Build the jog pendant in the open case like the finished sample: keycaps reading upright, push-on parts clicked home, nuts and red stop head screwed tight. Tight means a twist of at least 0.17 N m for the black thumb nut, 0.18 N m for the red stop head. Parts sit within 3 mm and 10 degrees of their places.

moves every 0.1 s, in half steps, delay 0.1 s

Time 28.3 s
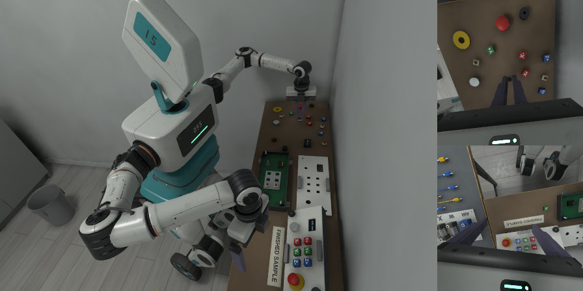C541 R496675340500600500552500585128e424611321 L567704514500600500597499474015e508637562

L448456390502564501500
L442472379501562503500
L440484374499558502500
Re500500500 L440490374499556502500e571502433
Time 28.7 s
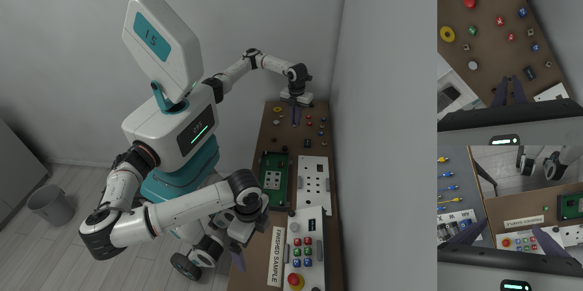C541 R497675340500600500552500585128e424611321 L555696489501600501575500434015e517637556

L440494374499554502500e574500419
L440494372497554501500e575500405
L438498371497556501500e570502392
L440502374497556501500e561502380
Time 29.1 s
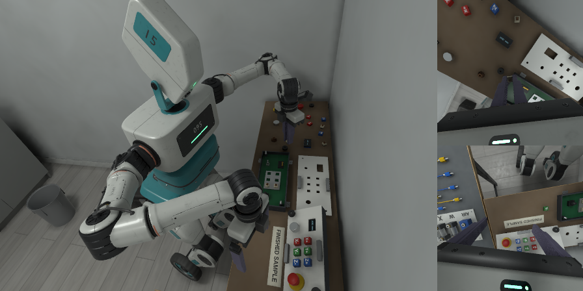C541 R497675340500600500552500585128e424611321 L542694461500600501541501409015e534638538

L440506374499556502500e552502370
L443510377499558502500
L448518390498560499500
L457530411498556499500
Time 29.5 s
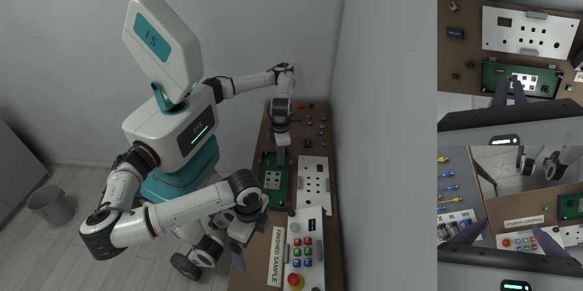C541 R497675340500600500552500585128e424611321 L529696434500600501498501400015e546638509

L475546448497534501500
L494552483497512501500
L500534500
L501512503
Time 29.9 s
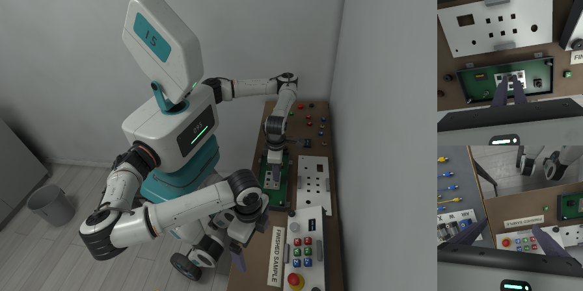C541 R497675340500600500552500585128e424611321 L525705425500600501476501403015e547643496

hold
hold
L500504500
L500506500
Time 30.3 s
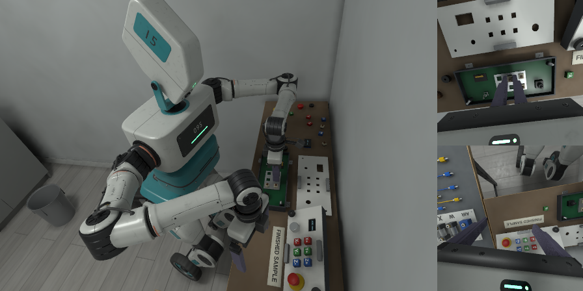C541 R497675340500600500552500585128e424611321 L525706425500600500476500403015e547644496

L500508500
L500508500
L500510500
L500510500
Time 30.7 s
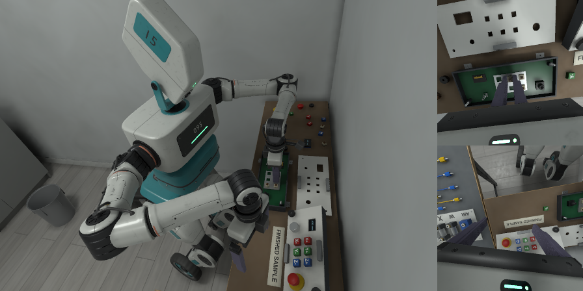C541 R497675340500600500552500585128e424611321 L525707425500600500477500403015e547645496

L500506500
hold
L500502500
hold
L500502500500500500510
L500502500500500500507
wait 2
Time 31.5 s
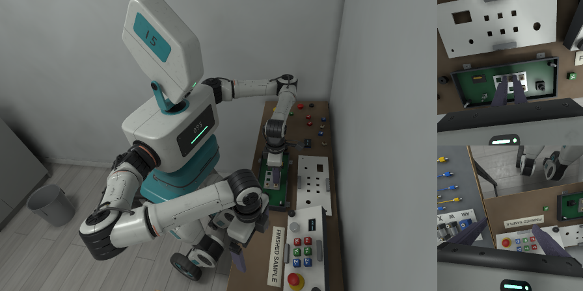C541 R496675340500600500552500585128e424611321 L525708425500600500477500403015e547645496

hold
hold
L500494500
L500470500
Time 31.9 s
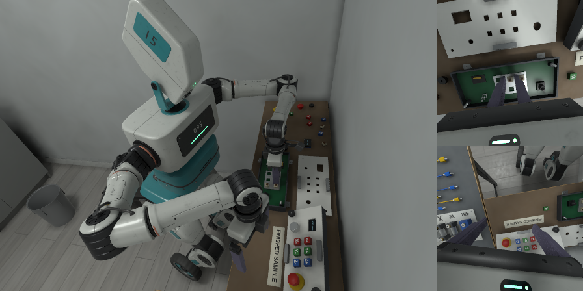C541 R497675340500600500552500585128e424611321 L525709425500600500477500403025e547645496

L502446507500496500500
L511446549500480500500
L522462599500462500506
L527478624500458500500
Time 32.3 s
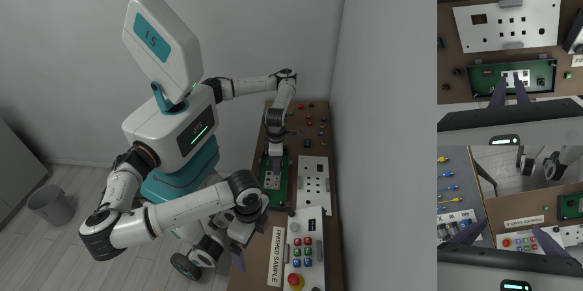C541 R496675339500600500552500585128e424611321 L526699432500600500487500401022e547641501

L527488629500460500500
L527494630501462503500e442490638
L529498631501464503500e426486636
L529500631502466501500
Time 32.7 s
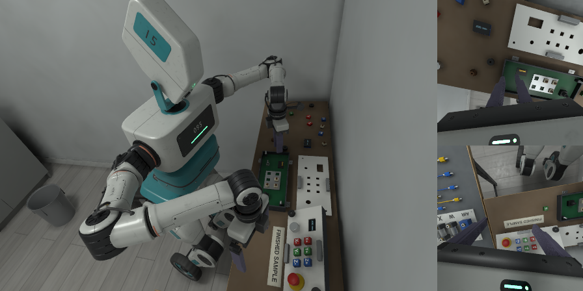C541 R497675340500600500552500585128e424611321 L532696460500600499517499401028e538639531

L529502631502466501500
L529502631502466501500
L527504630502466501500
L529508631503466499500
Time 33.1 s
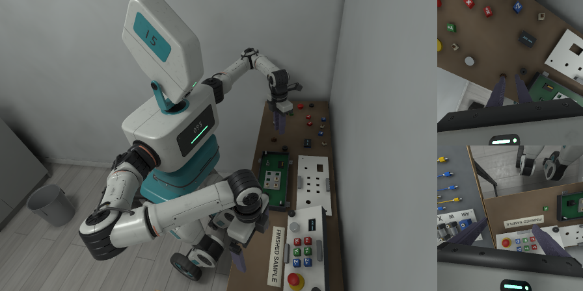C541 R497675340500600500552500585128e424611321 L538696489500600499542499409028e515637557

L529510631503464499500
L527512629502464501500e409492536
L528516622502464501500e427496523
L525520606503466499500e442498516
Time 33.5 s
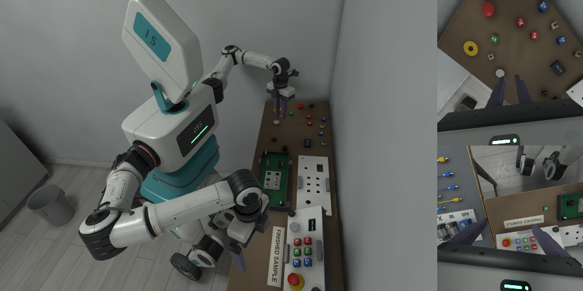C541 R496675340500600500552500585128e424611321 L544699517499600499565500424028e492635569

L518524586503470499500e460496508
L512528556503478499500e479500505
L507528531503486499500e490502503
L506520513501492498500e498494499
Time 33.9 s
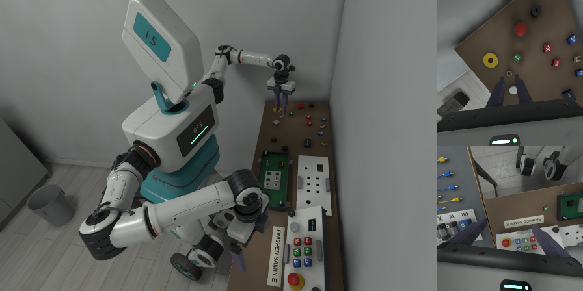C541 R497675340500600500552500585128e424611321 L548704534500600500579500438028e483634571

L502512505e500500500
Le500504500
hold
hold
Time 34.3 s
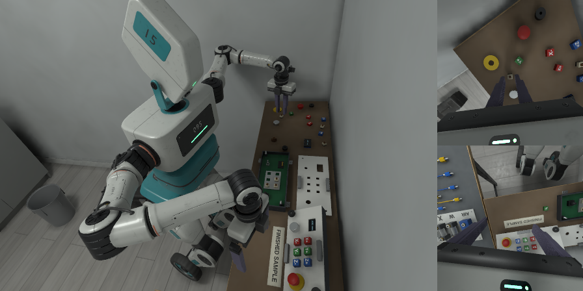C541 R497675340500600500552500585128e424611321 L548707535500600500580500440028e482634571

hold
L500514500500504500500
L500526500500506500500
L500526500
L500520500500502500480
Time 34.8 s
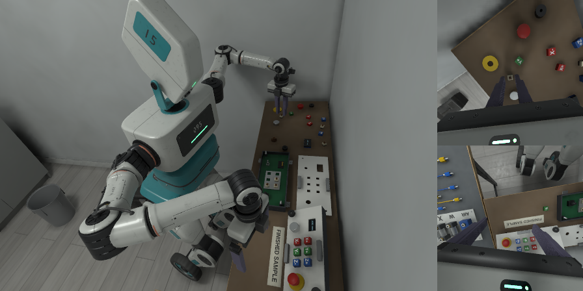C541 R497675340500600500552500585128e424611321 L548709535500600500579500438028e482634571

L500514500
hold
L500502500
hold
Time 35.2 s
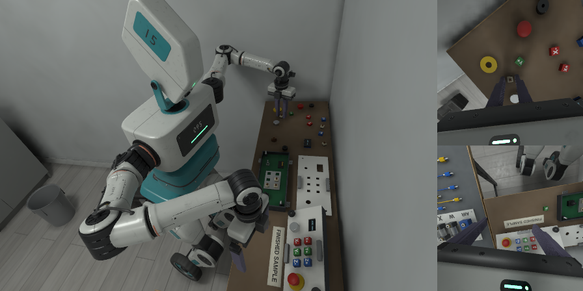C541 R497675340500600500552500585128e424611321 L548713535500600500578500438028e483634571

L500500500
hold
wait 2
L500470500
L498442493500502500500
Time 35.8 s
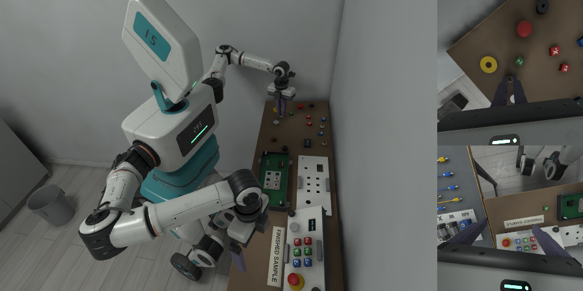C541 R497675340500600500552500585128e424611321 L548712535500600500578500438015e483634571

L486436454500518500500
L475444411500534500500e530508494
L465458386501540503500e554512489
L462474376501538503500e574510481
